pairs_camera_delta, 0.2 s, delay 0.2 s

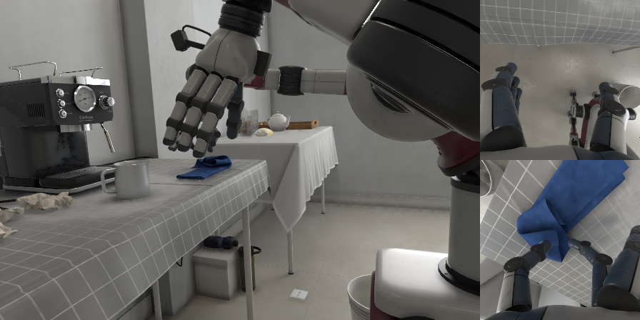R -119 -39 1101, 5 99 16, -91 11 -41, 26, tips 0 -23 145, 23 103 129, 0 21 147, -23 101 131. L -41 -38 500, -27 92 28, 39 -16 91, 126, tips 0 76 145, 23 -74 147, 0 -74 147, -23 -74 147. Camera 948, -5 -99 -16

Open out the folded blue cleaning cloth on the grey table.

R: position x=-14 y=+6 z=+11 rotation rx=-0.7 ry=-17.3 rz=-3.0 grip=+1 thumb thumb_x=+0 thumb_y=+0 thumb_z=+0 index index_x=+0 index_y=+0 index_z=+0 middle middle_x=+0 middle_y=+0 middle_z=+0 ring ring_x=+0 ring_y=+3 ring_z=-3 | L: position x=+0 y=+0 z=+0
